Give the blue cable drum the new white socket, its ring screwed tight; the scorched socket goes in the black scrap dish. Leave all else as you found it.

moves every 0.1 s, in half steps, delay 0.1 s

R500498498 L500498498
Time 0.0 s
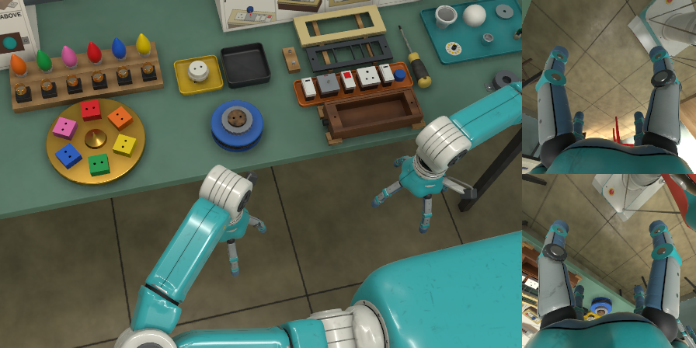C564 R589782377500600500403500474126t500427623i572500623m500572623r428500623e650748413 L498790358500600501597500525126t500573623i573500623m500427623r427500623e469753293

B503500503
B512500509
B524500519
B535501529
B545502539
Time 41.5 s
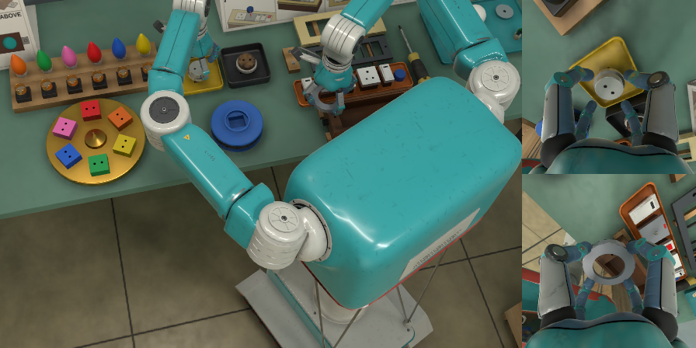C564 R553801447500600500593500536066t500461622i539500622m500540622r460500622e600755502 L477818479500600500454500589059t500535623i536500623m500463623r464500623e469767407

Ri455496478m499455478r546496477 L502504500
Ri455496478m499455478r546496477 L502498498
Ri455496478m499455478r546496477
Ri455496478m499455478r546496477 Lm500501500
Ri455496478m499455478r546496477 Lt500496500i496500500m500505500r504500500
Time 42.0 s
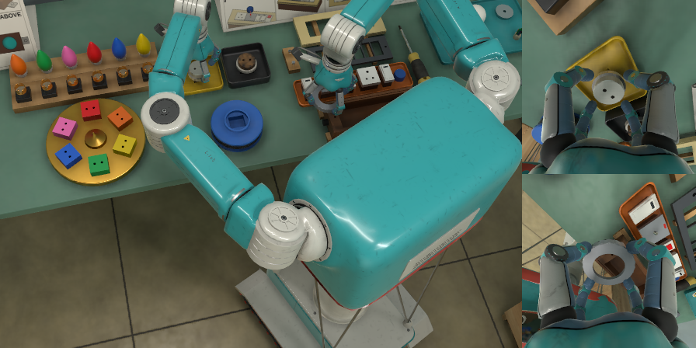C564 R553801447500600500593500536066t500461622i539500622m500540622r460500622e600755502 L477820479500600500454500589059t500535623i536500623m500463623r464500623e469769407

Ri455496478m499455478r546496477 L502498498
Ri455496478m499455478r546496477 Li496500500m500505500r504500500
Ri455496478m499455478r546496477 Lt500496500i496500500m500505500r504500500
Ri455496478m499455478r546496477 Lt500496501i496500501m500505500r504500501
Ri455496478m499455478r546496477 Li496500501m500505500r504500501
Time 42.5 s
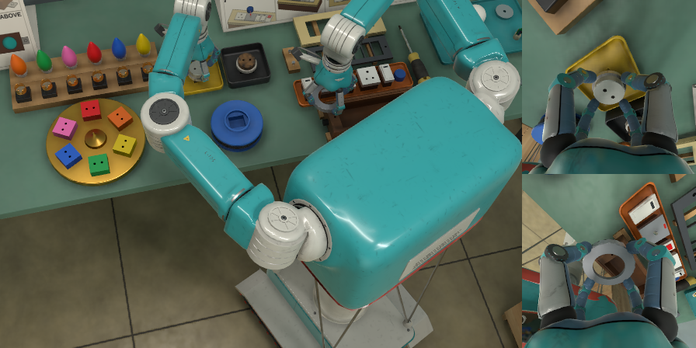C564 R553801447500600500593500536066t500461622i539500622m500540622r460500622e600755502 L477820479500600500454500589047t500530623i531500623m500470623r469500623e469769407

Ri455496478m499455478r546496477 L502488500t500496500i495500500m500505500r505500500
Ri455496478m499455478r546496477 L502472500t500495500i494500500m500505500r506500500
Ri455496478m499455478r546496477 L504446496t500499500i494500500m500501500r503500500
Ri455496478m499455478r546496477 L507422487500502500500t500498499i497500499m500504499r503500499
Ri455496478m499455478r546496477 L523426464500506500500t500485493i479500490m500523490r522500490
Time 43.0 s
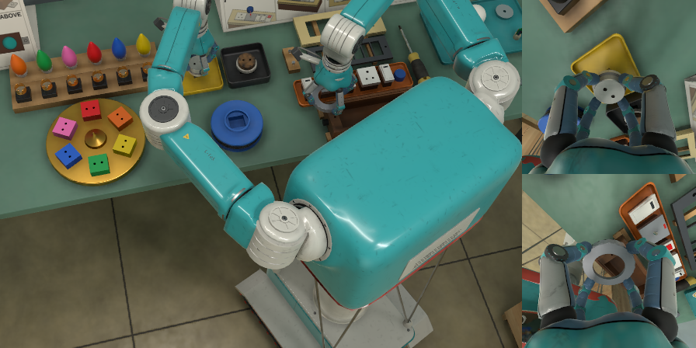C564 R553801447500600500593500536066t500461622i539500622m500540622r460500622e600755502 L478813479500600500454500589042t500527624i527500624m500473624r472500624e469766407

Ri455496478m499455478r546496477 L545450430500510500500t500473485i464500477m500537477r537500477
Ri455496478m499455478r546496477 L559476407500514500500t500468480i458500468m500543467r544500467
Ri455496478m499455478r546496477 L565488397500516498500i459500469m500542468r542500468
Ri455496478m499455478r546496477 L567492397500516498500r542500469
Ri455496478m499455478r546496477 L565494399500514498500i460500470
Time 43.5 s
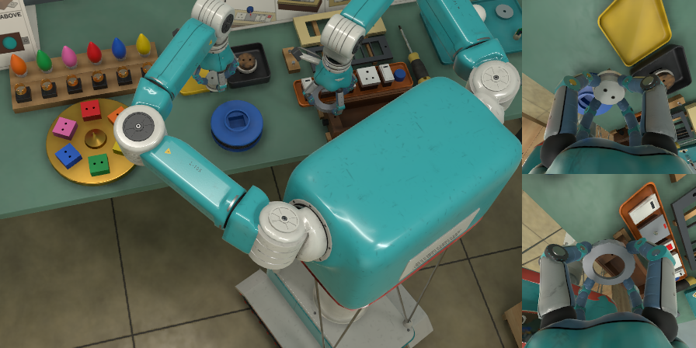C564 R553801447500600500593500536066t500461622i539500622m500540622r460500622e600755502 L491804458500600501465499594036t500525622i524500622m500475623r475500623e458761396

Ri455496478m499455478r546496477 L554496416498512500500
Ri455496478m499455478r546496477 L540496441498510500500
Ri455496478m499455478r546496477 L524496466
Ri455496478m499455478r546496477
Ri455496478m499455478r546496477 L504496496
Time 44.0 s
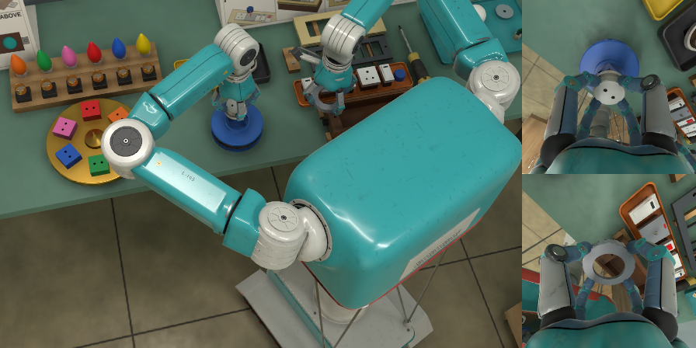C564 R553801447500600500593500536066t500461622i539500622m500540622r460500622e600755502 L501803442499600500472500596036t500525622i524500622m500475623r475500623e453760388

Ri455496478m499455478r546496477
Ri455496478m499455478r546496477
Ri455496478m499455478r546496477
Ri455496478m499455478r546496477
Ri455496478m499455478r546496477
Ri455496478m499455478r546496477
Ri455496478m499455478r546496477 L502510500500498500500
Ri455496478m499455478r546496477 L504530500500494500500
Ri455496478m499455478r546496477 L506538498500492500500
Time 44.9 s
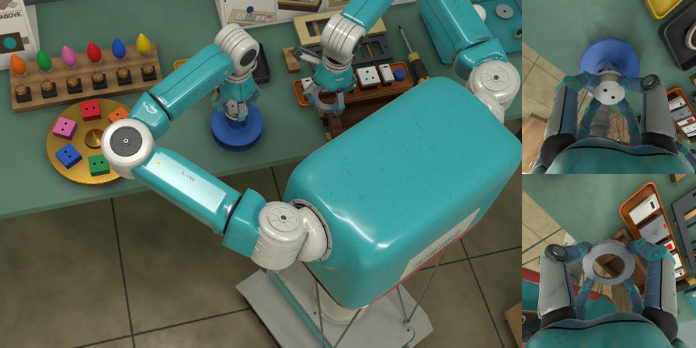C564 R553801446500600500593500537066t500461622i539500622m500540622r460500622e600755502 L501804442500600500472500596036t500525622i524500622m500475623r475500623e454761388

Ri455496478m499455478r546496477 L504530498
Ri455496478m499455478r546496477 L502522498
Ri455496478m499455478r546496477 L502518498
Ri455496478m499455478r546496477 L502510498
Ri455496478m499455478r546496477
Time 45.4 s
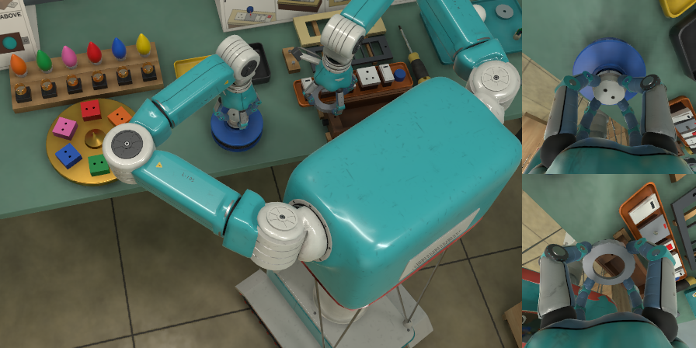C564 R553801447500600500593500536066t500461622i539500622m500540622r460500622e600755502 L502813442500600500469500595036t500525622i524500622m500475623r475500623e453766388

Ri455496478r546496477
Ri455496478r546496477
Ri455496478r546496477
Ri455496478r546496477 L502502500
Ri455496478r546496477 L502508500
Ri455496478r546496477 L502512498
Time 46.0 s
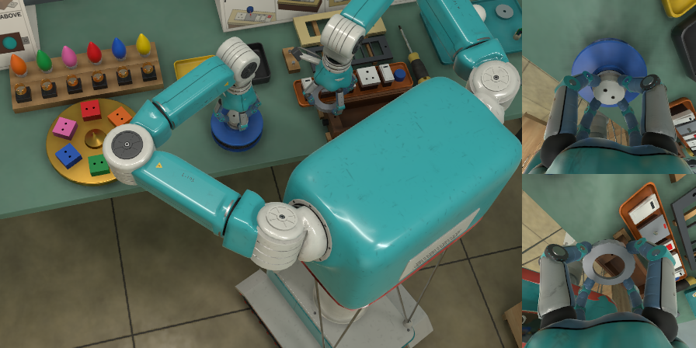C564 R553801447500600500593500536066t500461622i539500622m500540622r460500622e600755502 L502814442500600500469500595036t500525622i524500622m500475623r475500623e453766388

Ri455496478r546496477 L502510498
Ri455496478r546496477 L502506498
Ri455496478r546496477
Ri455496478r546496477
Ri455496478r546496477
Ri455496478r546496477 Lt500471483i461500473m499540471r541500471
Ri455496478r546496477 Lt500485494i479500491m499522490r523500490
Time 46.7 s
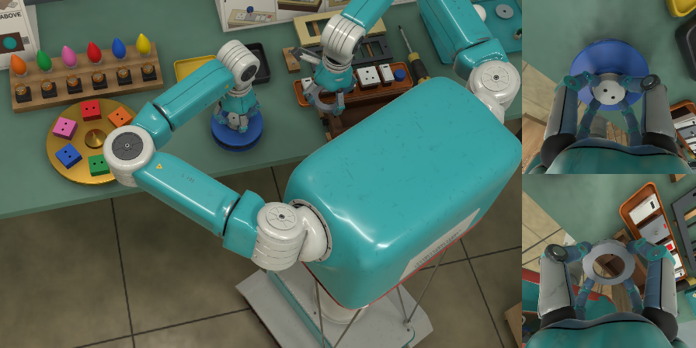C564 R553801446500600500593500536066t500461622i539500622m500540622r460500622e600755502 L502816442500600500469500595036t500525622i524500622m500475622r474500623e453768388

Ri455496478r546496477 L502498498t500501500i499500500m500501500r501500500
Ri455496478r546496477 Lt500502500i501500500m500499500r499500500
Ri455496478r546496477 L500496500t500502500i502500500m500498500r498500500
Ri455496478r546496477 L500482498t500503500i503500500m500497500r497500500
Ri455496478r546496477 L500460498t500509500i509500500m500490500r491500500
R486498497i455496478r546496477 L477452482t500517500i518500500m500482500r483500500
R463502493500502500500i455496478r546496477 L441458458t500520500i522500500m500478500r479500500
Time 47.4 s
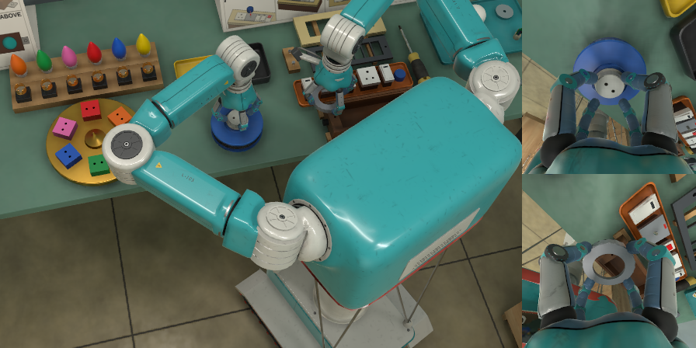C564 R553801447500600500593500536066t500461622i539500622m500540622r460500622e600755502 L502811441500600500469500595053t500534623i532500623m500468623r467500623e453766388

R429506487i455496478r546496477 L411474438i517500500
R397508486500504500500i455496478r546496477 L398488429500498500500t500508500
R381512485500506500500i455496478r546496477e420502446 L398494427
R374514483500506502500i455496478r546496477 L400496429
R376516483i455496478r546496477 L417494442
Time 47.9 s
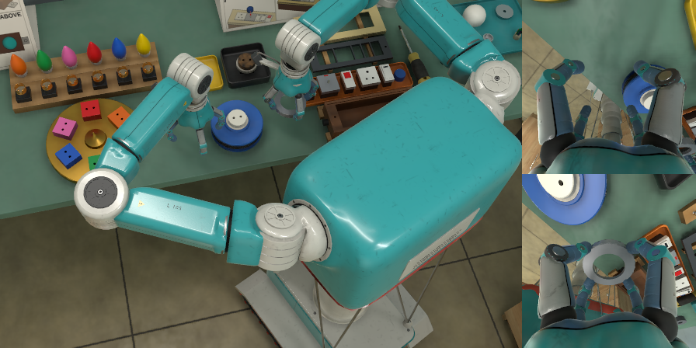C564 R529804443501600500594499533066t500461622i539500622m500540622r460500622e585756493 L477807425500600500468500595089t500551623i551500623m500449623r449500623e444761363

R383522485502502502500i455496478r546496477 L441496458
R405522489i455496478r546496477 L466496476
R433520491500502502500i455496478r546496477
R462514495i455496478r546496477 L500496498
Ri455496478r546496477
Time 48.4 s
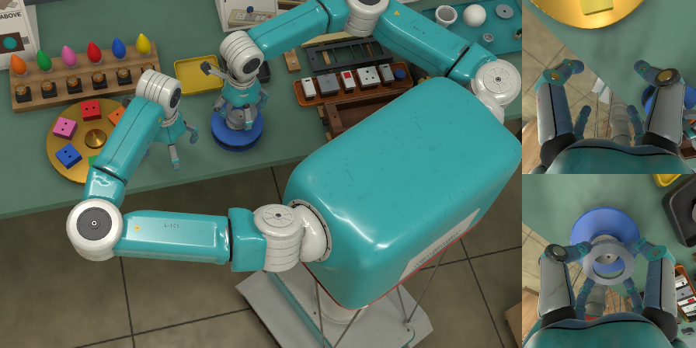C564 R503810440501600500595499531066t500461622i539500622m500540622r460500622e568759476 L465807417500600500468500595090t500551623i551500623m500448623r449500623e443760348

Ri455496478r546496477 L502496498500498500500
Ri455496478m499456479r546496477
Ri455496478m499456479r546496477
Ri455496478m499456479r546496477
Ri455496478m499456479r546496477
Ri455496478m499456479r546496477
Ri455496478m499456479r546496477
R500504498500496500500i455496478m499456479r546496477
R498516496500488500500i455496478m499456479r546496477
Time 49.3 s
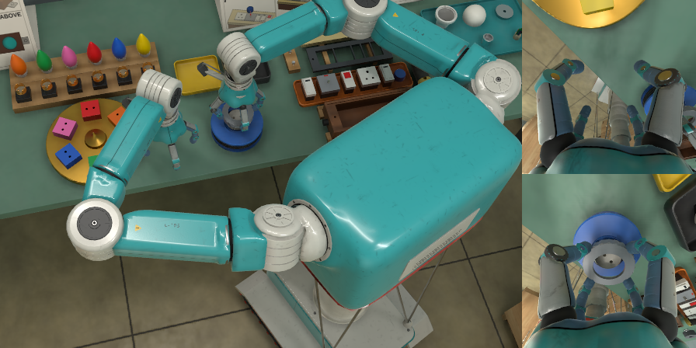C564 R502811440500600500595500531066t500461622i539500622m500540622r460500622e567760474 L465807417500600500467500594090t500551623i551500623m500448623r449500623e443760348

R498522496500488500500i455496478m499456479r546496477
R500520498i455496478m499456479r546496477
R500516500i455496478m499456479r546496477
R502512500i455496478m499456479r546496477
R502506500i455496478m499456479r546496477
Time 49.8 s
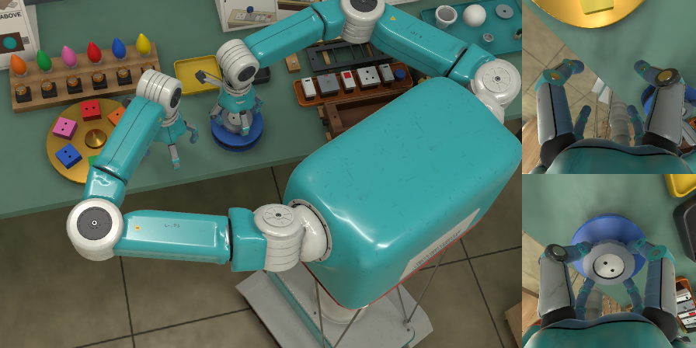C564 R502816440500600500593500537066t500461622i539500622m500540622r460500622e566763474 L465807417500600500467500594090t500551623i551500623m500448623r449500623e443760348

Ri455496478m499456479r546496477
Ri455496478m499456479r546496477
Ri455496478m499456479r546496477
Ri455496478m499456479r546496477
R500500498500528500500i455496478m499456479r546496477e498496498 Lt500508500i509500500m500492500r491500500
R500502500500574500500i455496478m499456479r546496477 Lt500517500i517500500m500483500r483500500
R500502500500604500500t500534485i455496478m499456479r546496477 L500496500500498500500t500517501i520500500m500480500r480500500
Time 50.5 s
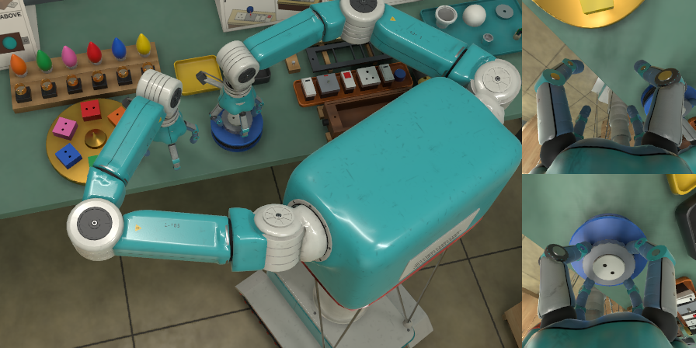C564 R502817440500600500597500522066t500461622i539500622m500540622r460500622e567763474 L465807417500600500467500594098t500556623i556500623m500444623r444500624e443760348

R500502500502612500500i455496478m499456479r546496477e502498500
R500502500502614500500i455496478m499456479r546496477 Lt500506500
R500502500502614500500t500533486i455496478m499456479r546496477 Lm500499500
R500502500500614500500i455496478m499456479r546496477e500496500
R500502500500614500500i455496478m499456479r546496477
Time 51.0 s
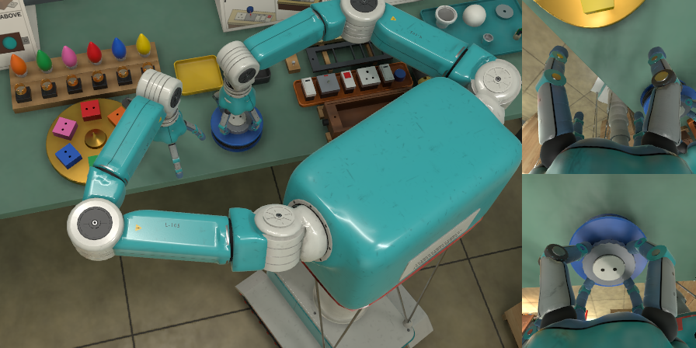C564 R502817440500600500576500436066t500461622i539500622m500540622r460500622e567763474 L465807417500600500466500594126t500572624i573500623m500427623r427500623e443760348

R500502500502614500500i455496478m499456479r546496477
R500502500502614500500i455496478m499456479r546496477
R500502500502614500500i455496478m499456479r546496477
R500502500500614500500i455496478m499456479r546496477e500496500
R500502500500616500500i455496478m499456479r546496477
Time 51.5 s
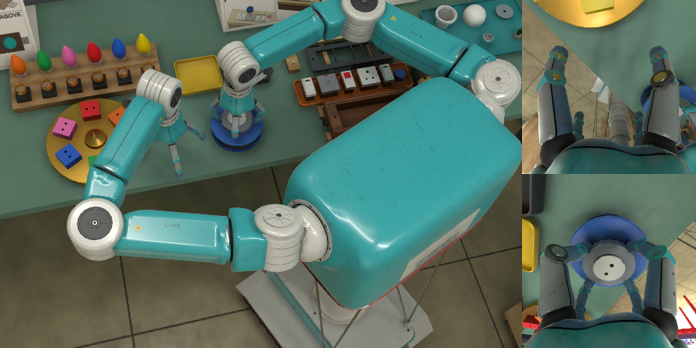C564 R502818440500600500483500402066t500461622i539500622m500540622r460500622e567763474 L465807417500600500466500594126t500573623i573500623m500427623r427500623e443760348

R500502500502614500500i455496478m499456479r546496477
R500502500502614500500i455496478m499456479r546496477
R500502500502614500500i455496478m499456479r546496477e502494500
R502502500500614500500i455496478m499456479r546496477
R500502500500614500500i455496478m499456479r546496477
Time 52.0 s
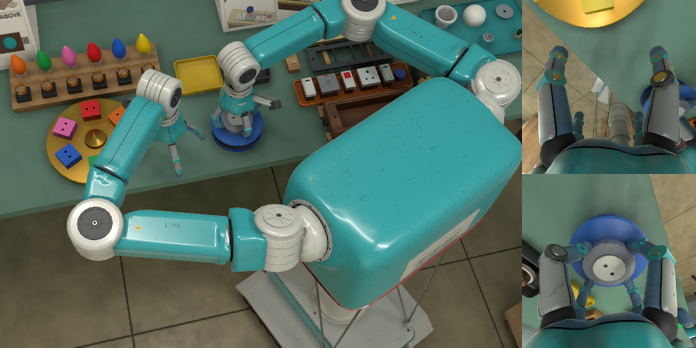C564 R502818440500600500403500476066t500461622i539500622m500540622r460500622e567761474 L465807417500600500466500594126t500573623i573500623m500427623r427500623e443760348

R500502500500614500500i455496478m499456479r546496477
R502502500502614500500i455496478m499456479r546496477e500492498
R500502500502614500500i455496478m499456479r546496477
R500502500500614500500i455496478m499456479r546496477
R502502500500614500500i455496478m499456479r546496477
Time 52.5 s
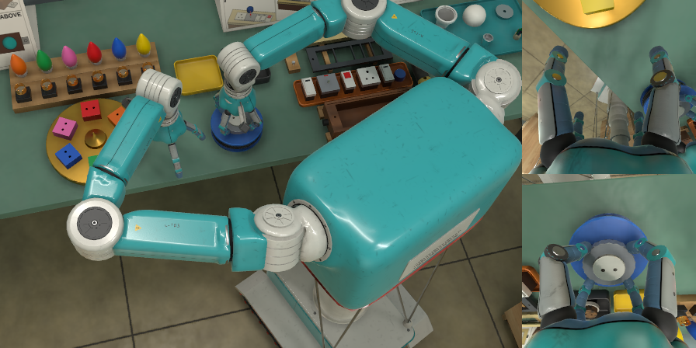C564 R502818440500600500424499564066t500461622i539500622m500540622r460500622e567760474 L465807417500600500466500594126t500573623i573500623m500427623r427500623e443760348

R500502500500614500500i455496478m499456479r546496477e502494500
R500502500500614500500i455496478m499456479r546496477
R500502500500614500500i455496478m499456479r546496477
R500502500500614500500i455496478m499456479r546496477e496496496
R500500500500614500500i455496478m499456479r546496477
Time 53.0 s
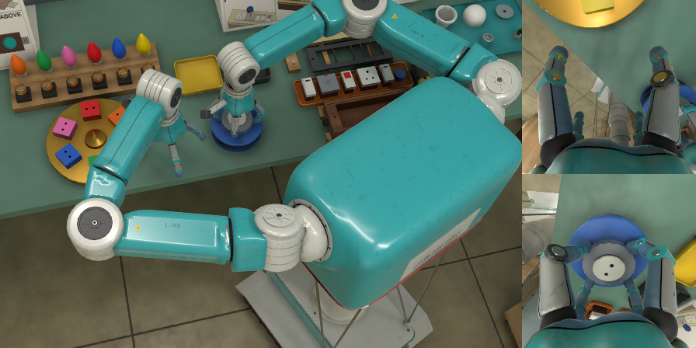C564 R502818440500600500528500596066t500461622i539500622m500540622r460500622e567758474 L465807417500600500466500594126t500573623i573500623m500427623r427500623e443760348

R500500500500586500500i455496478m499456479r546496477
R500502500500540500500i455496478m499456479r546496477
Ri455496478m499456479r546496477
Ri455496478m499456479r546496477
Ri455496478m499456479r546496477
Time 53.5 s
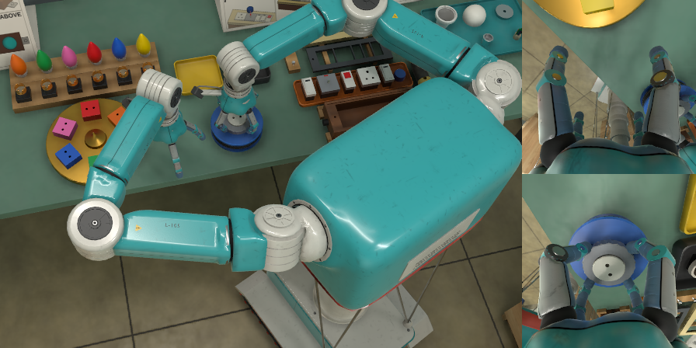C564 R502818440500600500570500572066t500461622i539500622m500540622r460500622e567758474 L465807417500600500466500594126t500573623i573500623m500427623r427500623e443760348

Ri455496478m499456479r546496477
Ri455496478m499456479r546496477
Ri455496478m499456479r546496477 L500498500
Ri455496478m499456479r546496477
Ri455496478m499456479r546496477
Ri455496478m499456479r546496477
Ri455496478m499456479r546496477
R500500498t500525492i466498488m499466488r535498487
R500496498t500507499i489499499m500489499r511499499
R500494500500498500500t500499500i501500500m500501500r499500500
R502494500t500498500i502500500m500502500r498500500
R502494500500496500500t500497500i503500500m500503500r498500500
R502494500500490500500t500497500i504500500m500503500r497500500
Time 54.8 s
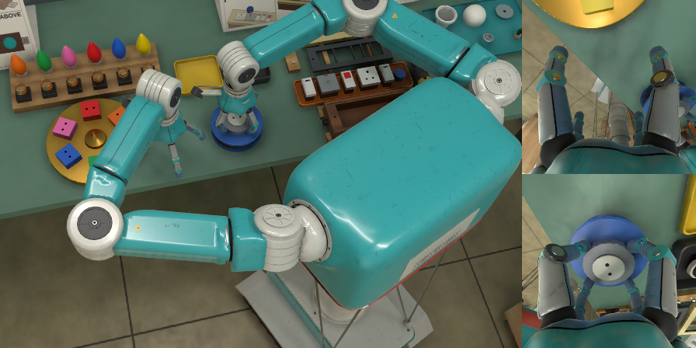C564 R502818440500600500569500573071t500458622i541500623m500542623r457500623e567758474 L465807417500600500466500594126t500573623i573500623m500427623r427500623e443760348

R502494498500476500500t500492500i508500500m500507500r492500500
R500496498500438500500t500494500r493500500e500496498
R500498498500400500500t500496501r496500500
R502496500500384500500i502500500
R502498500500382500500
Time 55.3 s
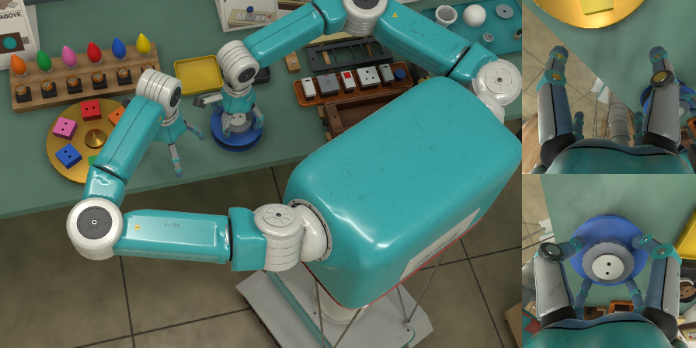C564 R502817440500600500531500595085t500451623i549500623m500549623r450500623e567757474 L465807417500600500466500594126t500573623i573500623m500427623r427500623e443759348

R500496498500380500500
R500496498500380500500e500504500
R502496498500382498500
R502496500500380498500
R502498498500380500500
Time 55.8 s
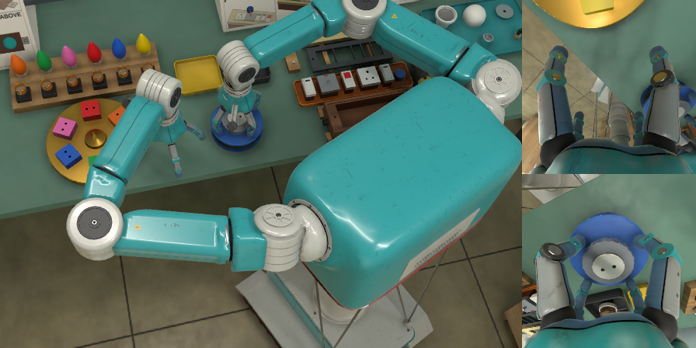C564 R502817440500600500429500570086t500450623i550500623m500550623r450500623e567760474 L465807417500600500466500594126t500573623i573500623m500427623r427500623e443760348

R500496498500382500500e500502500
R500496500500382500500
R500496500500380500500
R502496498500382500500e502502502
R502496498500382498500
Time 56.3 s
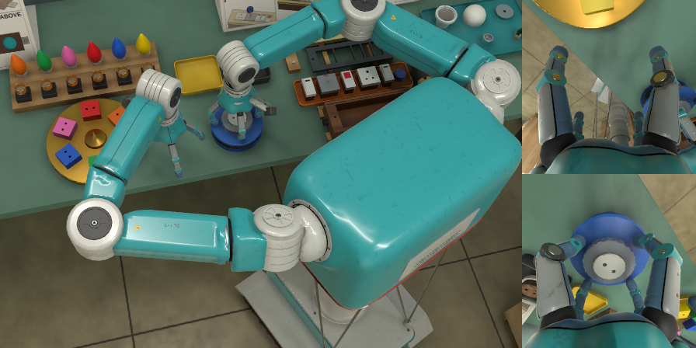C564 R502817440500600500406500467086t500450623i550500623m500550623r450500623e567762474 L465807417500600500466500594126t500573623i573500623m500427623r427500623e443760348

R502496498500380498500
R502498498500382500500e498504500
R500496498500382500500
R500496500500380500500
R502496498498380500500e502500502
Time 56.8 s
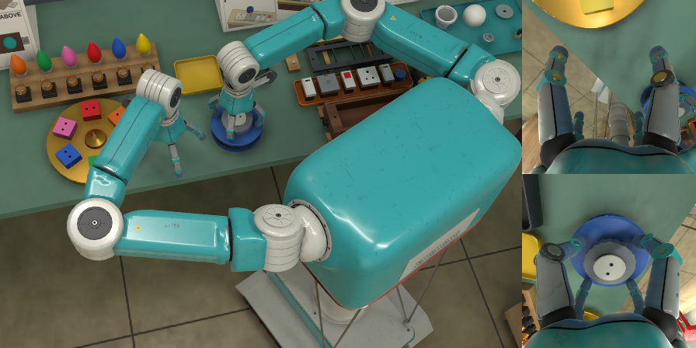C564 R502817440500600500498500400086t500450623i550500623m500550623r450500623e567763474 L465807417500600500466500594126t500573623i573500623m500427623r427500623e443760348

R502498500500382500500
R502496500500382500500
R502498498500380498500
R500496498500380500500
R500496498500380500500e498496498
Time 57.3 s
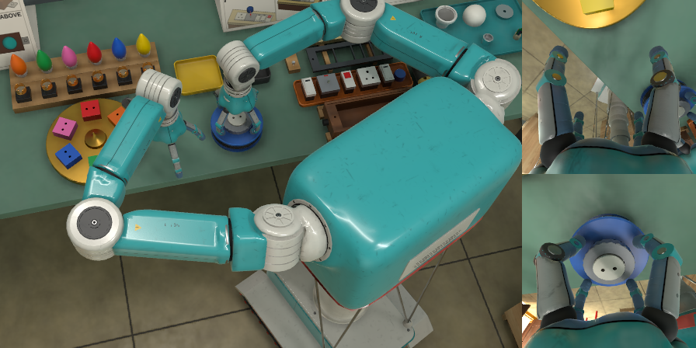C564 R502817440500600500583500444086t500451623i550500623m500550623r450500623e567763474 L465807417500600500466500594126t500573623i573500623m500427623r427500623e443760348

R502496500500380500500
R502496500500392500500
R502496500500436500500
R500496498500478500500
hold
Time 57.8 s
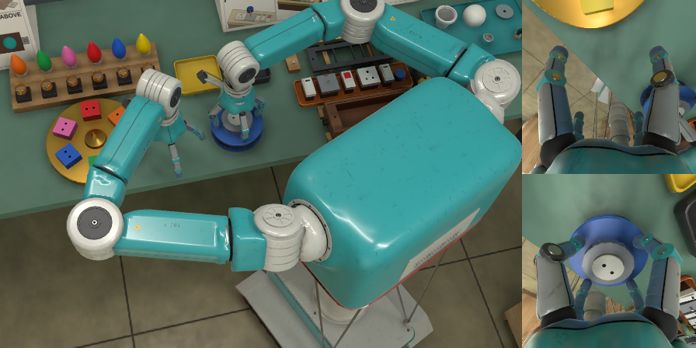C564 R502817440500600500594500534086t500451623i550500623m500550623r450500623e567764474 L465807417500600500466500594126t500573623i573500623m500427623r427500623e443760348

hold
R502496498500502500500t500505500i495500500m500494500r505500500
hold
R502496500500502500500i495500500r505500500
Rt500504500i495500500m500495500r505500500
